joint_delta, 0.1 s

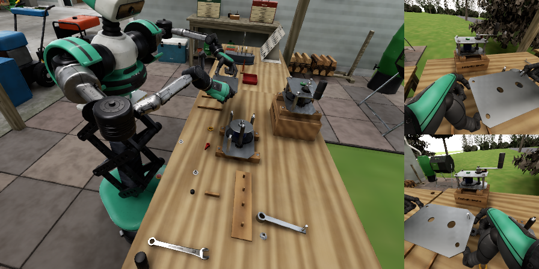R joints 88 31 -83 111 -126 51 -86, 471 126 1018, -12 63 -77, 98 17 -1, 39, tips 15 10 115, 15 84 116, 6 44 74, -10 40 66, -22 39 59. L joints 97 107 -91 123 107 -39 32, 436 333 1022, 12 -63 -77, -98 -19 1, 41, tips 14 -9 117, 15 -86 119, 6 -44 74, -10 -40 66, -21 -39 60. Torso joints 252. Base. Camera 662 -687 1447, -24 74 -62, 94 35 5

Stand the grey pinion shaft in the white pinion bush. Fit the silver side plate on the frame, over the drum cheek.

R503528504496532480459499t501501499i502499501m500500500r500500500l500500500 L489465513508455513562502t503501500i502499500m500500500l500500500 B500500500
